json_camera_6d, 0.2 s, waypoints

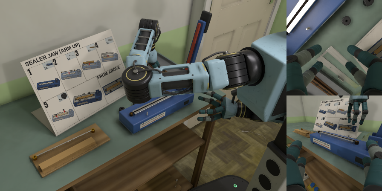R 233 37 1048, -98 -13 13, 18 -60 78, 112, tips 19 -66 131, 19 66 131, -19 66 131, -19 -66 131. L 12 -86 1141, -4 78 62, -100 -9 4, 45, tips 18 31 131, 19 -30 131, -19 -30 131, -19 31 131. Base. Camera 757, 4 -79 -62
{"right": {"position": [0.233, 0.037, 1.048], "rotation": [0.023, -0.786, -0.618, 0.184, -0.604, 0.775], "gripper": 0.112, "thumb": [0.019, -0.066, 0.131], "index": [0.019, 0.066, 0.131], "middle": [-0.019, 0.066, 0.131], "ring": [-0.019, -0.066, 0.131]}, "left": {"position": [0.012, -0.086, 1.141], "rotation": [-0.086, 0.617, -0.782, -0.995, -0.085, 0.042], "gripper": 0.045, "thumb": [0.018, 0.031, 0.131], "index": [0.019, -0.030, 0.131], "middle": [-0.019, -0.030, 0.131], "ring": [-0.019, 0.031, 0.131]}, "base": [0.000, 0.000, 0.000]}

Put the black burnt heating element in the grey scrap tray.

{"right": {"position": [0.233, 0.037, 1.048], "rotation": [0.023, -0.785, -0.618, 0.185, -0.605, 0.775], "gripper": 0.112, "thumb": [0.019, -0.066, 0.131], "index": [0.019, 0.066, 0.131], "middle": [-0.019, 0.066, 0.131], "ring": [-0.019, -0.066, 0.131]}, "left": {"position": [0.011, -0.071, 1.119], "rotation": [-0.253, 0.591, -0.766, -0.967, -0.185, 0.176], "gripper": 0.056, "thumb": [0.018, 0.038, 0.131], "index": [0.019, -0.037, 0.131], "middle": [-0.019, -0.037, 0.131], "ring": [-0.019, 0.037, 0.131]}, "base": [0.000, 0.000, 0.000]}
